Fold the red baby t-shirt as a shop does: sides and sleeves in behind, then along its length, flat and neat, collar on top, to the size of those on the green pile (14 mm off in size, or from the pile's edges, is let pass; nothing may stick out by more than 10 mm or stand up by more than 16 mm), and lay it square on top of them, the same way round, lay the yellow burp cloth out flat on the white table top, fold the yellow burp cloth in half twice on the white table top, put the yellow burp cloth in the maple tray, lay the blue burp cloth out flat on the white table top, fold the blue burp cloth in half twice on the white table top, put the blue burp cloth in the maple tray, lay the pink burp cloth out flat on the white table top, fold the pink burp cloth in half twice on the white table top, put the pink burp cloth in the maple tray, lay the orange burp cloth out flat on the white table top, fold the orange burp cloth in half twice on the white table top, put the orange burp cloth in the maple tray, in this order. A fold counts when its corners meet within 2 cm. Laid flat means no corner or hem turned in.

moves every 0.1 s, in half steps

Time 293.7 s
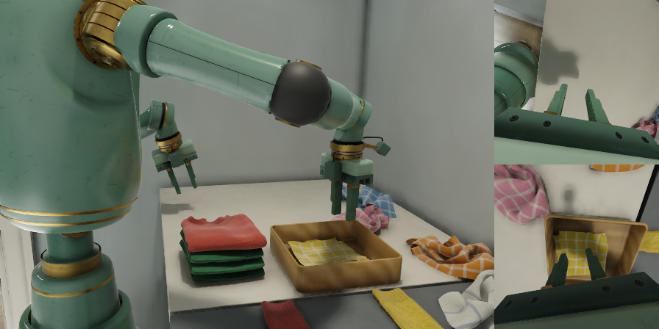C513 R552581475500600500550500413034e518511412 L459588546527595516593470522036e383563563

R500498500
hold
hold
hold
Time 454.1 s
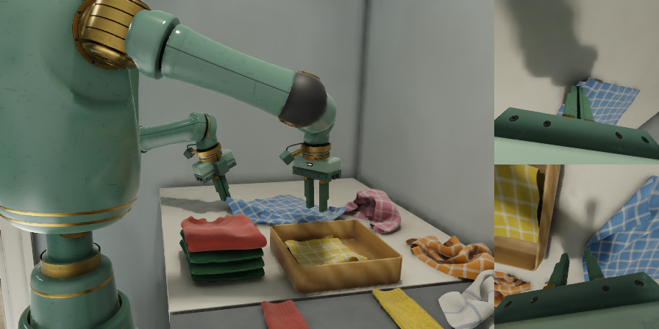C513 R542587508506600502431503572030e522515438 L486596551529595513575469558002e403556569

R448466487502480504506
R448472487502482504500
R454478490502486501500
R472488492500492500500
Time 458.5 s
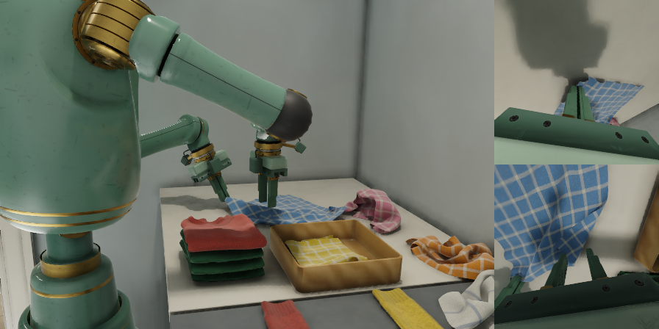C513 R513590522500600500546500411036e517524451 L485597551542591496575468558002e392564554

R485530511500460500500
R485530511502464501500 L498500499
R488528508501470498500
R493516505501482498500
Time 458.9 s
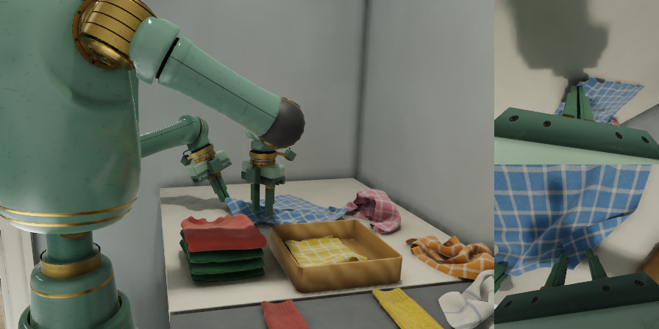C513 R510597525500600500572500430036e514528454 L485598551542591496575468558002e392564554

hold
R500500500
hold
hold
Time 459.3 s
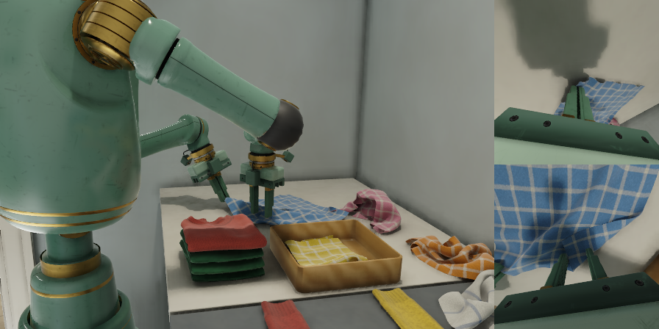C513 R510598525500600500574500432036e514529454 L485598551542591496575468558002e392564554

hold
R498500499
R497504503500498500500
R496510507500496500500
R495512512502496501500
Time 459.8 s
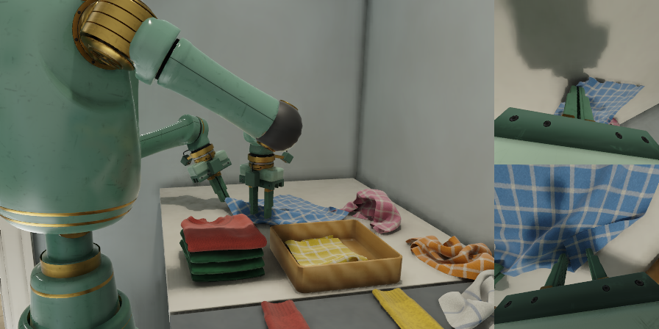C513 R509599526500600500575500433036e514529455 L485598551542591496575468558002e392564554

R496514515502496501500
R494512513500494500500
R495512509
R498508506500498500500
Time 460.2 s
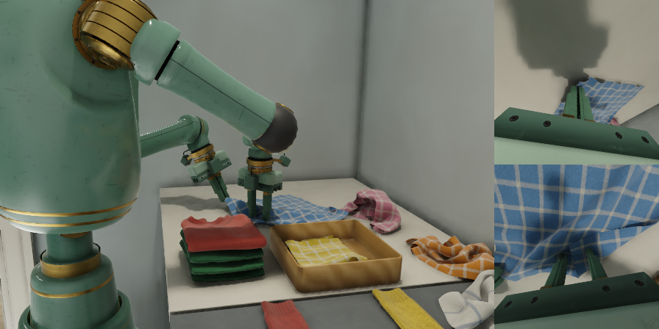C513 R508602528500600500577500436036e512531458 L485598551542591496575468558002e392564554

R499504502
hold
hold
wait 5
R500502500502500501495
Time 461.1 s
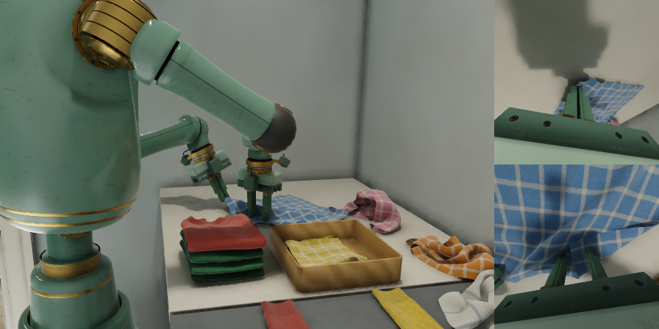C513 R508603529500600500577500436036e512531458 L485598551542591496575468558002e392564554

R501502498
R503502497500500500496
R504502495
R504502495500500500495
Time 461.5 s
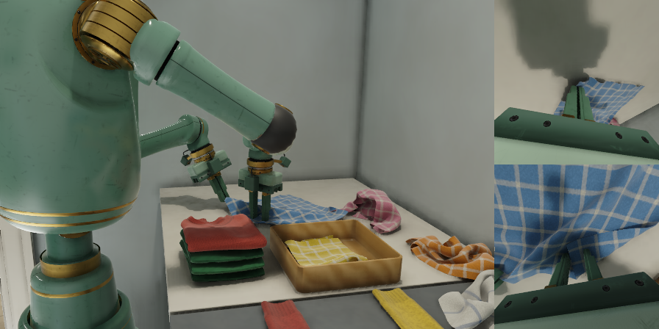C513 R509603528500600500577500436027e512531458 L485597551542591496575468558002e392564554

R504502495
R504502495500500500496
R505502494
R504502495500500500495
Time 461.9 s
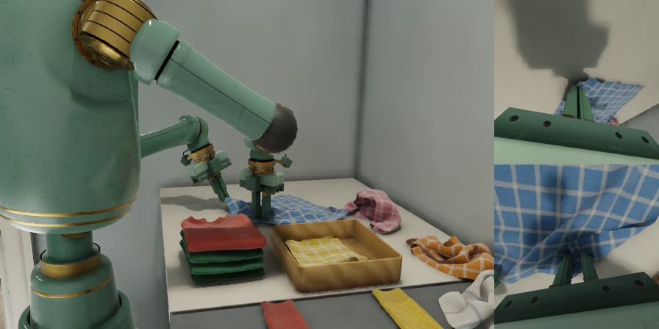C513 R510603528500600500577500436018e512531457 L485598551542591496575468558002e392564554

R504502495
R504502495500500500497
R504502495
R504502495500500500497
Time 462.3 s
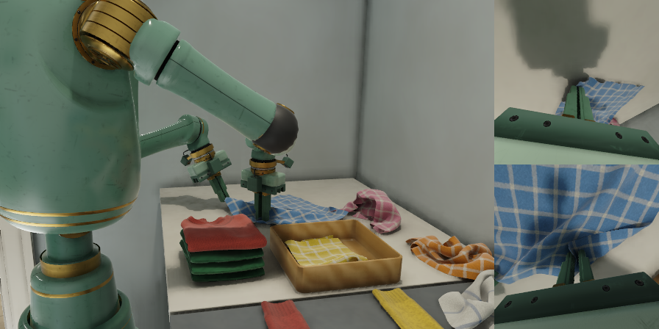C513 R511603527500600500577500436010e512531456 L485597551542591496575468558002e392564554

R505502494
R502504494500500500495
R501502496
hold
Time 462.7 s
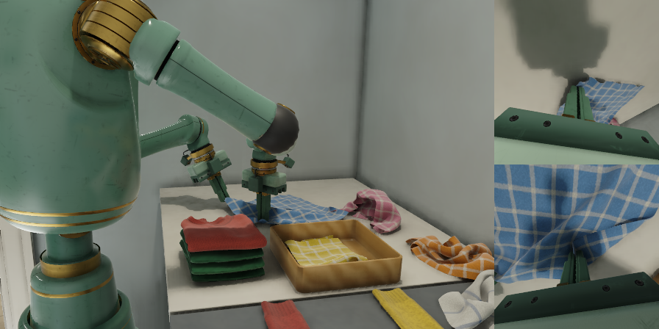C513 R511603526500600501577500436002e513531456 L485598551542591496575468558002e392564554

hold
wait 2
R500496494499508502500
R499488492499514502500
R499482492500518500500
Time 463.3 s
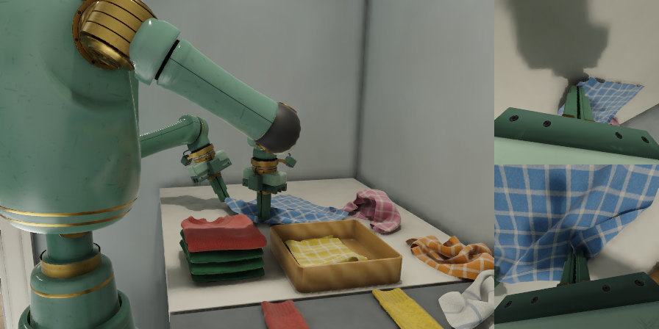C513 R511601525499600500572501431002e513530455 L485598551542591496575468558002e392564554

R495478493500522500500
R494474492500524500500
R495474490500522500500
R495478490499518502500
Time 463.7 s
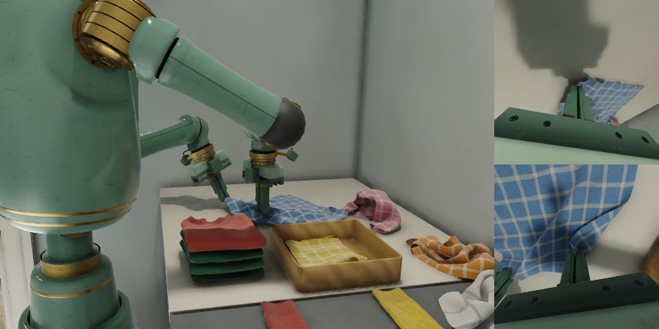C513 R510596524500600501561501421002e515528452 L485597551542591496575468558002e392564554

R496484492497516500500
R498490496
R498496499500502500500
hold
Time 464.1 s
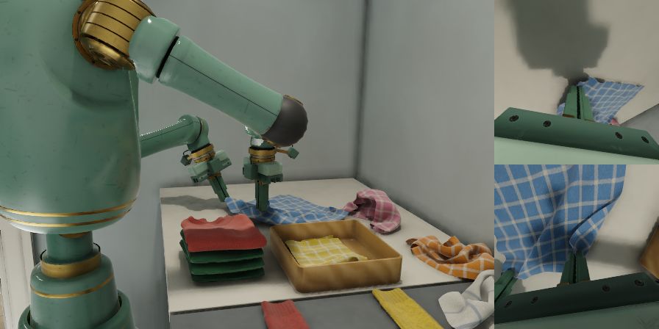C513 R510594523500600500555500417002e516527452 L485598551542591496575468558002e392564554

hold
R498496496500506500500 L500498500
R498494490501512498500 L500496500
R498494487501516498500 L498494499503502500500
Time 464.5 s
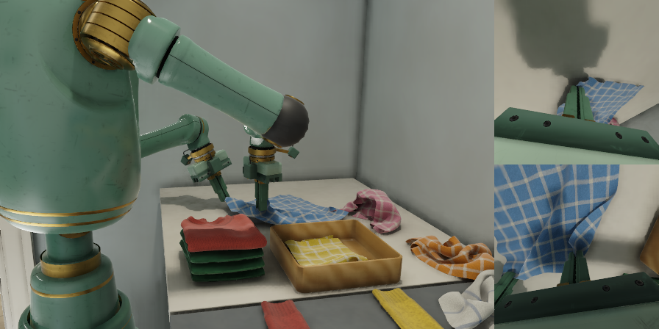C513 R510593521500600501550500414002e516527450 L485597551542591496575468558002e392564554

R497494485501516498500
R499492483501516498500 L499496502502502501500
R497492485501518498500 L500496500
R497492485501518498500 L500494500502502501500
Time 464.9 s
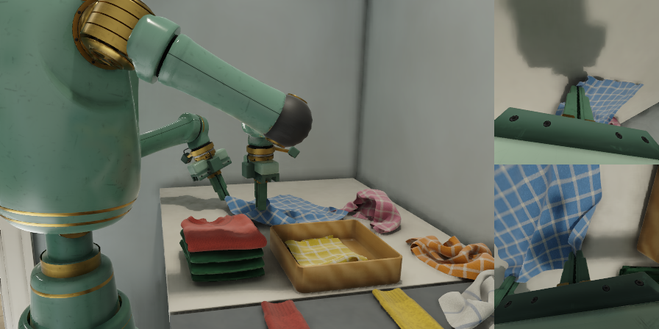C513 R509592518501600501540501408002e517526447 L485596551541591496576468557002e392564554

R496492483501518498500 L500494500
R497492482501520498500 L500494500503502500500
R497492482500522500500 L499494502
R496492483500522500500 L499494502502502501500
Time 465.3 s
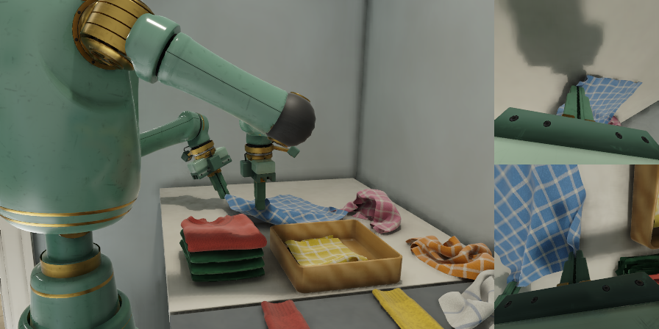C513 R509590515503600502526501403002e518525443 L485595551541591497576467556002e393564554

R494490485500522497500 L499494502503502503500
R494490485501524496500 L498492499
R496490483503524497500 L498492499502502501500
R494492485501524498500 L498492499502502501500
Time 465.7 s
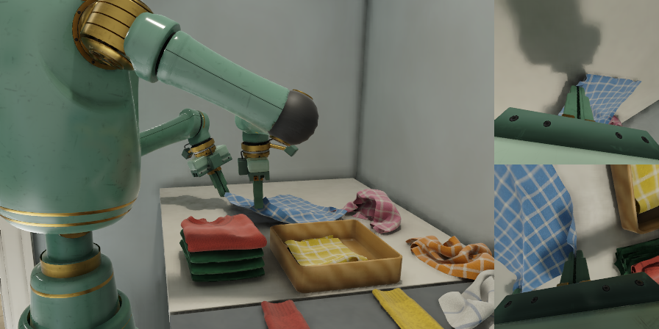C513 R507588511506600503506503400002e519523439 L485594552540592498578467554002e394563554

R493492486501524498500 L497492500503502500500
R493492486501526498500 L497492500503502500500
R492492488501526498500 L497492500503502503500
R493494489501526498500 L499492502503504503500
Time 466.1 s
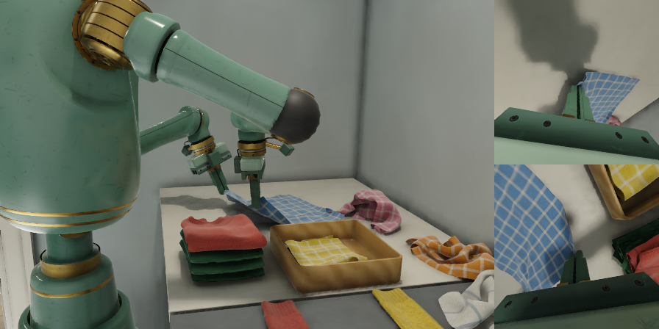C513 R506587508507600503489504401002e519522437 L485592552539592500578467553002e394563554

R494494492503528497500 L499494502
R491494495503528497500 L497492503503502500500
R488494495503528497500 L497490503504502501500
R490494497507530498500 L496490505504504501500
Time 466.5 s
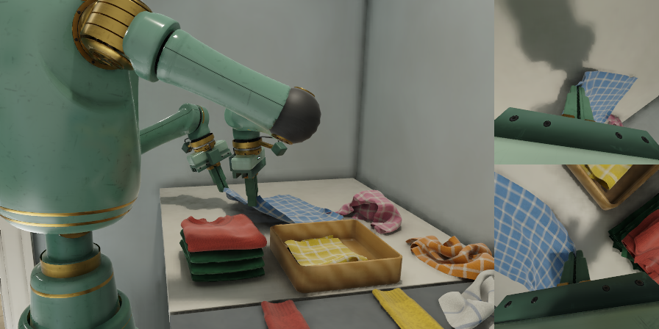C513 R504585507510599504465507407002e519522436 L484590552538592501580466550002e395563555

R488494498511532499500 L495488506503506500500
R490494499511534499500 L491488508503508500500
R490494499511534499500 L488488511504508501500
R490494499511532499500 L487486515504506501500
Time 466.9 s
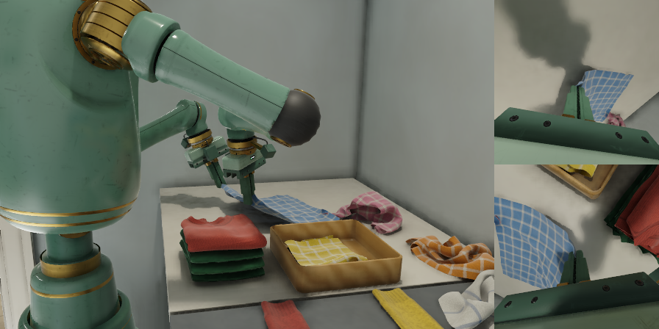C513 R502584507513599510442515420002e519523434 L482588554539592501582465544002e394563556

R490496499513532498500 L489486517504506501500
R488496498513534498500 L486486517504506501500
R488496498511534499500 L485486518504506501500
R488498498510534498500 L485488518507506501500
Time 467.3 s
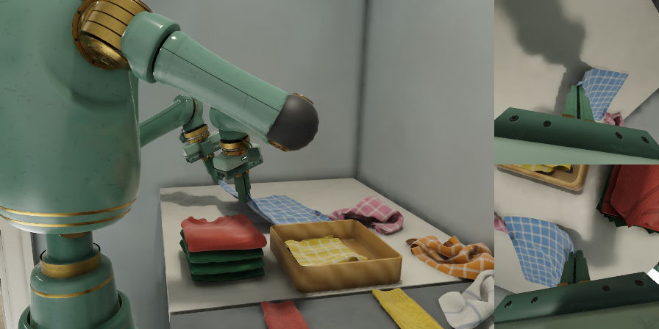C513 R499583507517597516424523439002e518524432 L480585557538592502585464539002e393563559

R488500498511534496500 L485490518507506501500
R488500495511534496500 L484494516506506502500
R490500494510532498500 L483494514504506501500
R488502492506526500500 L483496511504504501500
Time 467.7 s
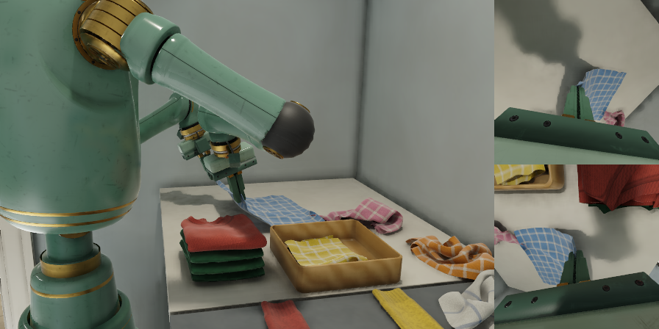C513 R496583508522595521412529461002e516527432 L477583559539592502587463534002e390562561

R488502490501518498500 L485500508
R489504488498508499500 L484502507
R489506488497502500500 L482504506
R488508490496500502500 L482504506
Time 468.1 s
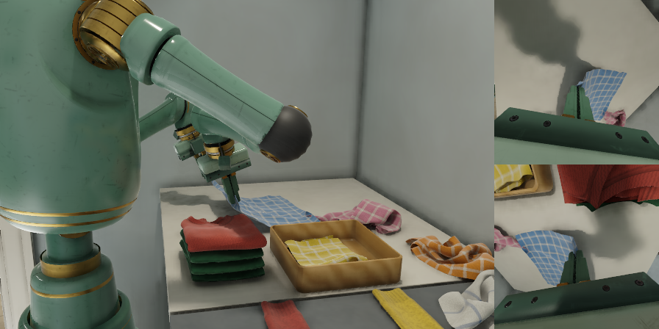C513 R493583507523595521410529467002e515529432 L474584558539592502587463533002e387563561

R488510490 L482506506
R489510488494502500500 L481508504503498503500
R488512487494502500500 L479508503
R486514486496500502500 L481510504
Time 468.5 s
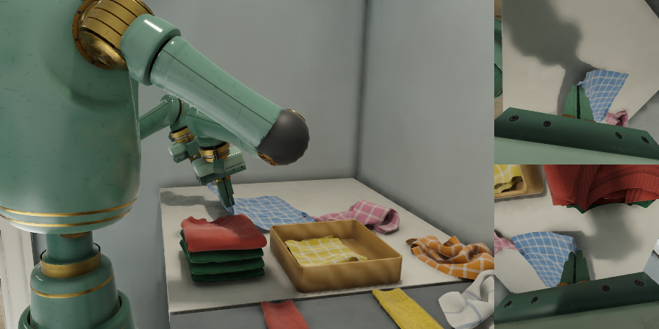C513 R489586506521596520409527467002e514531432 L470585557538592502587463533002e384563561

R486514486496500502500 L481512504503500503500
R486516486494500500500 L479514506e480502493
R485518487494500500500 L479514506e480502493
R486518486494500500500 L478514505
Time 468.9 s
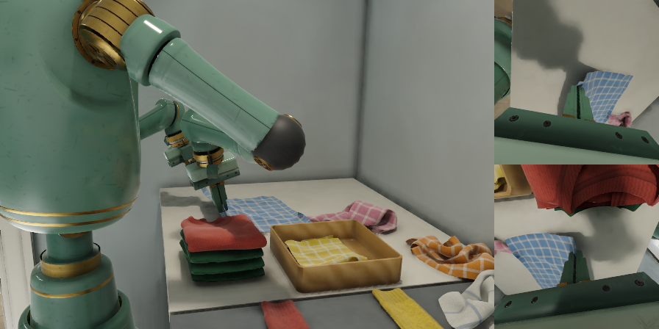C513 R485589505519596520409525467002e513533432 L467588556538593501587464533002e380564560

R489518485494500500500 L479514503503498503500
R487520484 L479516503
R487520484494500500500 L479516503
R487518484 L481516504
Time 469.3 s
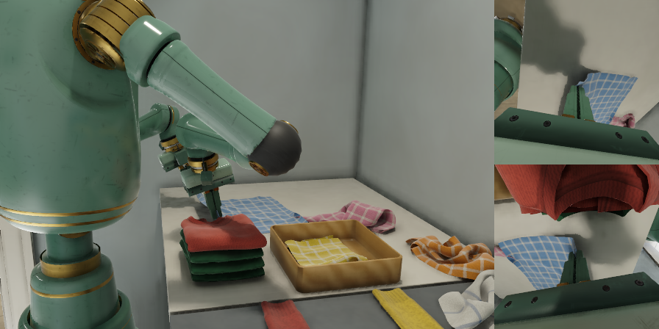C513 R482592503518597519409523466002e511535432 L464591555537593501588465533002e375564560

R487518484496500502500 L479516503
R489520483 L480518502
R490520481494500500500 L480518502
R490518484 L481518504503498503500
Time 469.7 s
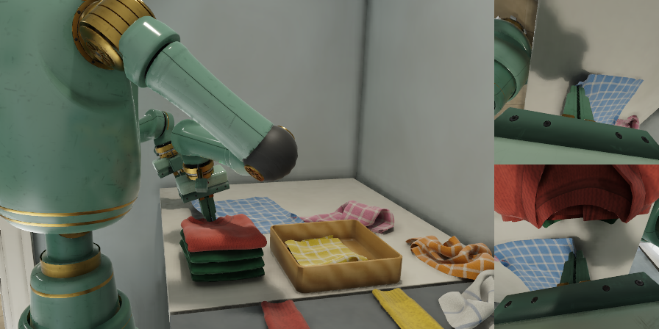C513 R479596501516597519408522466002e509537431 L460595553537593501588465533002e370564559

R489518485494500500500 L481516504
R490518484 L481516504
R490516484 L483514504
R492516485 L483514504
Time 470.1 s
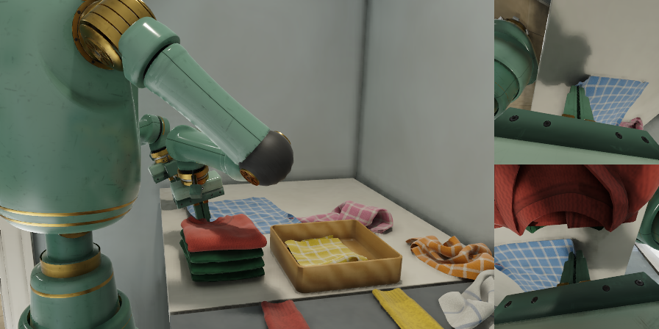C513 R476599500515597518408521466002e508539430 L457599551537593501588465533002e367563559

R494514485494500500500 L485514506
R498510487 L491510508
hold
hold
hold
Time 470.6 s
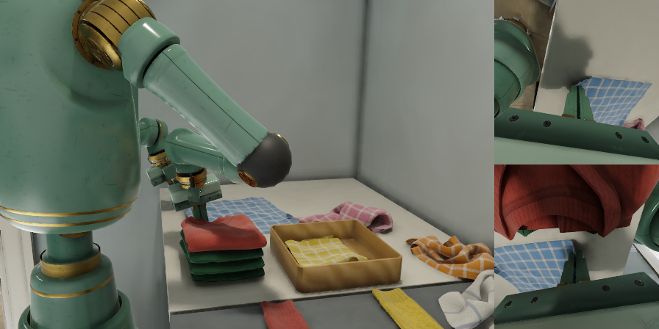C513 R475600500514597518408520466002e507540430 L455600551537593501588465533002e365563559

R504504493 L495500509
R505506494
R504506495 L496502507
R504506495 L498502506
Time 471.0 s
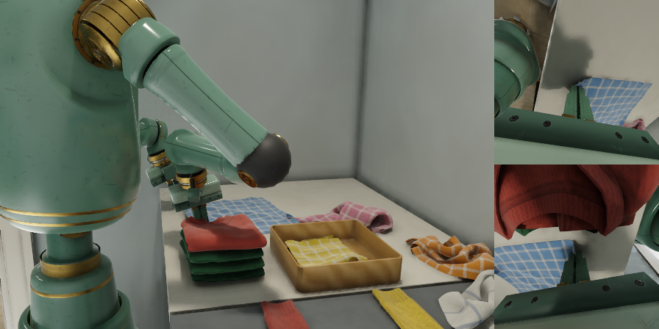C513 R475601500515597518408520466002e507540430 L455601551536593501588465533002e365563559

R502504494 L497502503
R501502496497500497514
R501502496497500497507
R498500496
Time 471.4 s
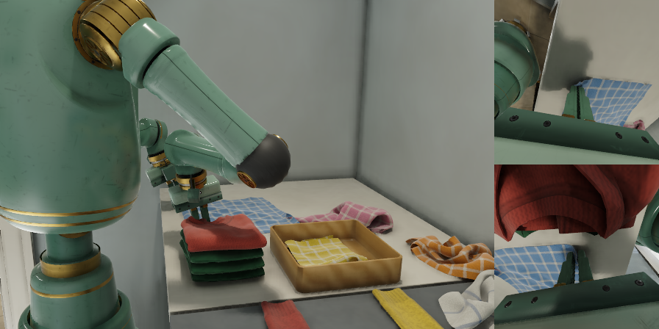C513 R475601500516597517408521466008e507540431 L455601551536593503588465533002e365563559

R494498498500500500508 L498500499
R490498497
R488498495
R487498497
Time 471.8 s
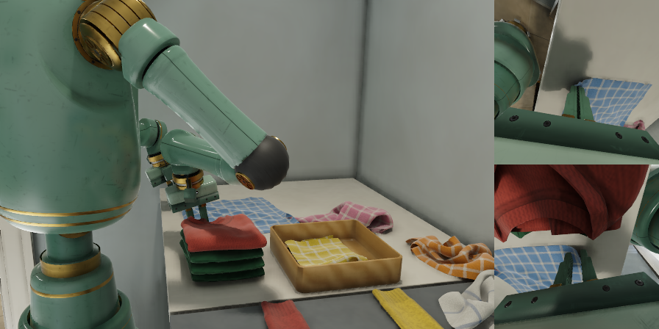C513 R473601499516597517408521466016e506541431 L455601551536593503588465533002e365563559

Re516486519
R497500500e536464535
Re539454544
Re537450547
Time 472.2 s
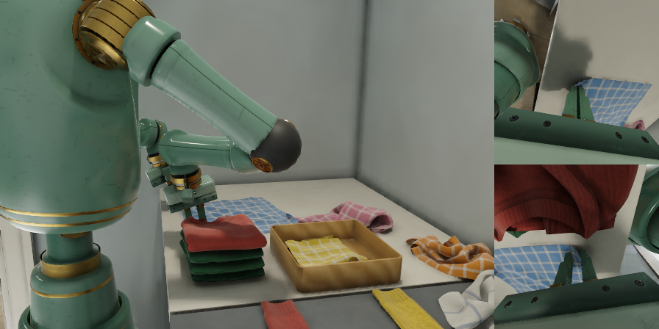C513 R472601499516597517408521466016e512535437 L455601551536593503588465533002e365563558

Re532448548
Re530448551
R500498500499500502500e524446555
R498498499499500502514e519448555
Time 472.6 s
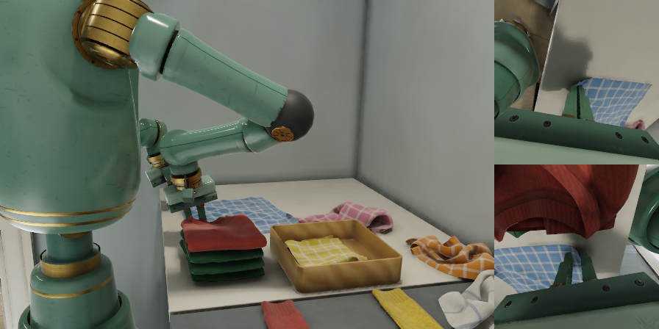C513 R472601499516597517408521466016e518523448 L455601551536593503588465533002e365563558

R494498498e509470536
R488498495
R482498493
R481498492
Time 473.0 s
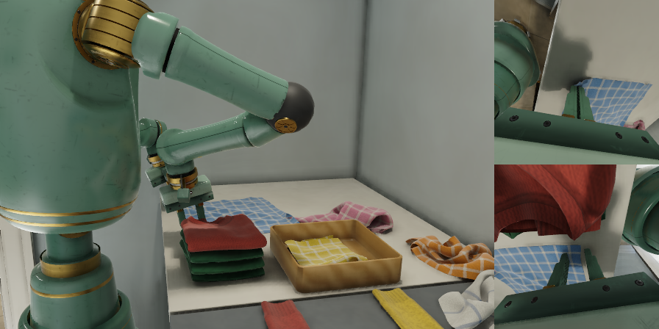C513 R469600498515597517408520466030e519521453 L455601551536593503588465533002e365563558

R482498493
R485494496
R488482498
R490472499
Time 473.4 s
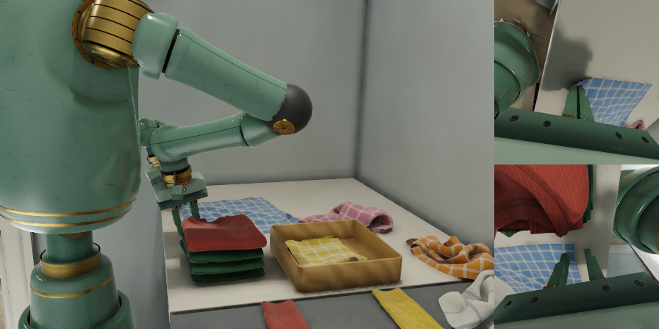C513 R466598497515597517408520466030e518521454 L455601551536593503588465533002e365563558

R493468502
R496468505
R506470508497502497500
R521472512497502495500
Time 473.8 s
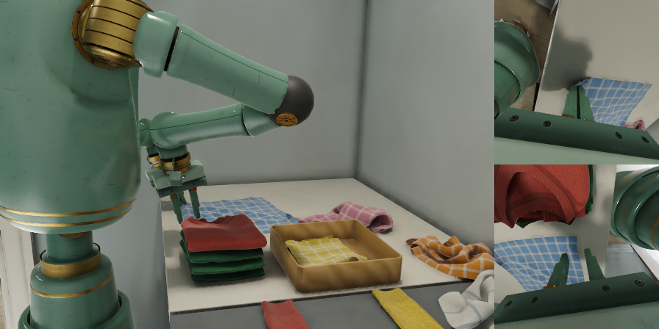C513 R467591498517597515408521466030e519518457 L455601551536593503588465533002e365563558

R539474519497504495500
R555476525
R562478526497504497500
R568478528497504495500
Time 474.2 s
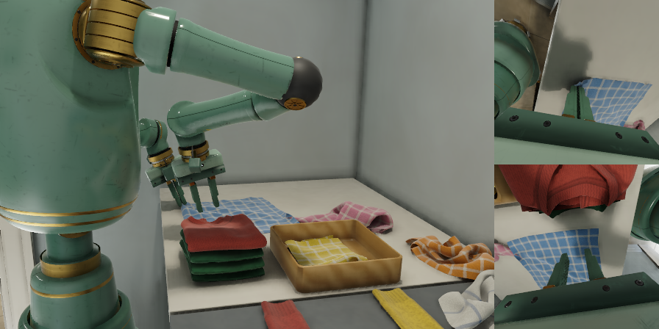C513 R479586504520597513408523469030e522510455 L455601551536593503588465533002e365563558

R568482528497504495500
R563490525497504495496
R559494523
R553498524500502494500
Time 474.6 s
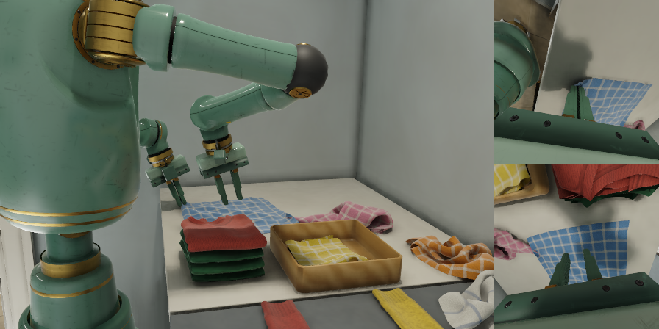C513 R492584509523597511408525470026e524504453 L455601551536593503588465533002e365563558

R549502523500504494500
R546502523500504494500
R546504520500504494500
R544506519500502494500
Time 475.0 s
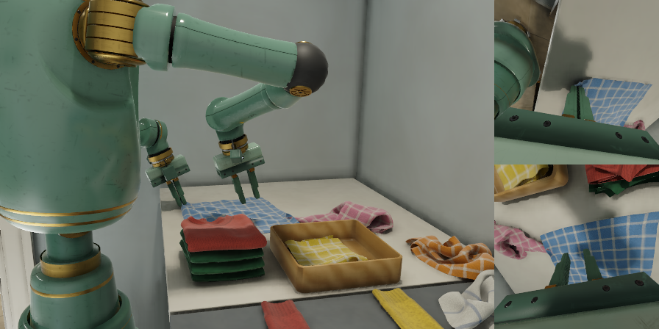C513 R504585514528596509408529473026e524503453 L455601551536593503588465533002e365563558

R543508518500502494500e499496507
R541510516500502494500
R537510515501502496500
R535512514501502496500
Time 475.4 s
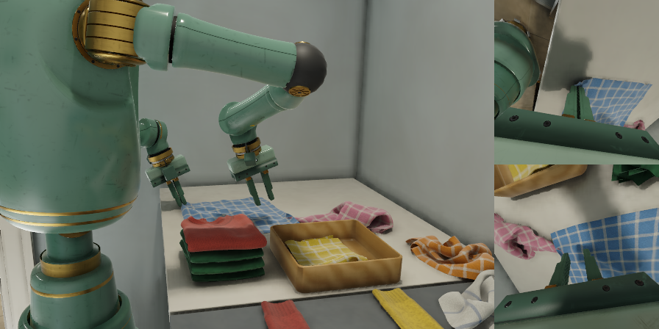C513 R513587518531595508409532474026e524504454 L455601551536593502588465533002e365563558

R534512513501502496500
R531514513500502497500
R529514512500502497500
R525512511500502497500
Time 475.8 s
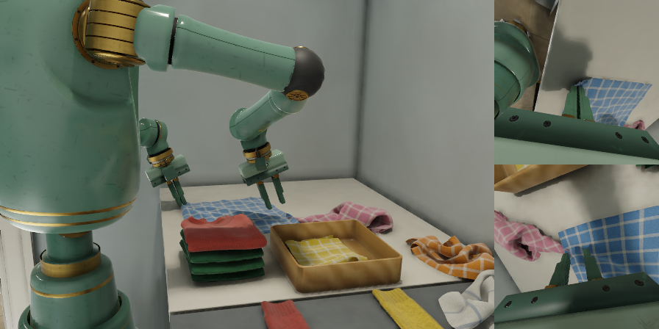C513 R519590520533594507409534475026e523506456 L455601551536593503588465533002e365563558

R515506507
hold
R498500499501500498500
R498500499
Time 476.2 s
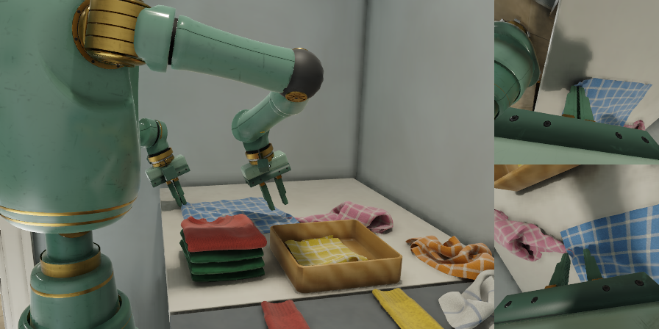C513 R521591521534594507410535475026e523506456 L455601551536593502588465533002e365563558

hold
R502498501
R512500508500492500500
R524500515500484503500
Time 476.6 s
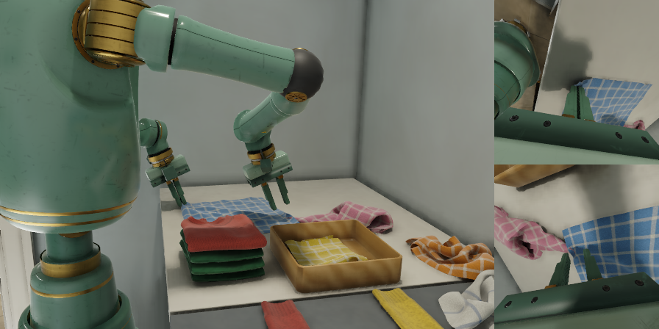C513 R523591522533594509411534472026e523506456 L455601551536593503588465533002e365563558

R531504519500480503500
R531508519502476501500
R527514518502474501500
R524516515502476501500
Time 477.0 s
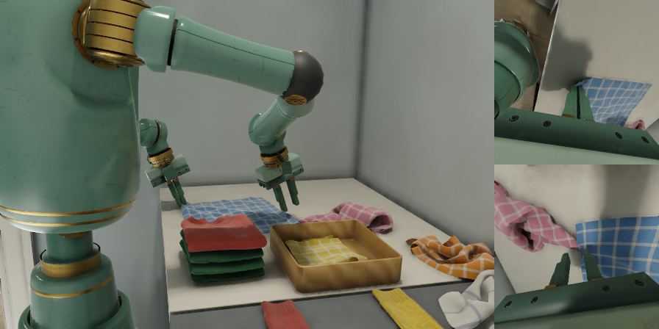C513 R529594526530594515416533456026e523508455 L455601551536593503588465533002e365563558

R517526511502484501500
R509532508502492501500
R503520503
R500506500
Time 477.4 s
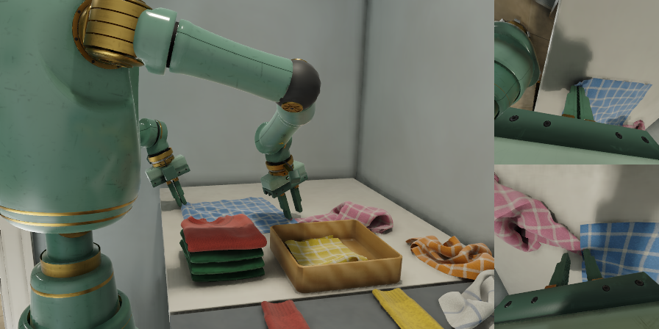C513 R531599528528595517419532451026e522511456 L455601551536593502588465533002e365563558

hold
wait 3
R502504501
R503510500
R504512501
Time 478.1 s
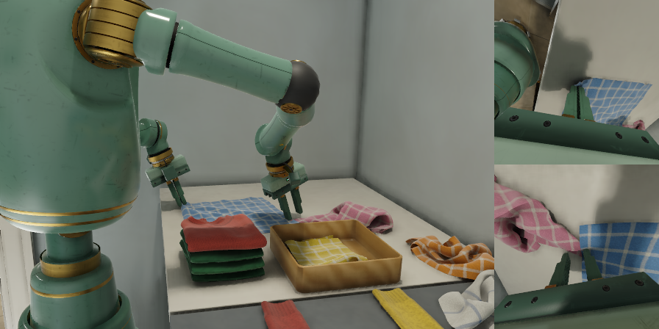C513 R532600528528595517419533452026e521512456 L455601551536593503588465533002e365563558

R503512503
R503516503
R504520501
R504522501
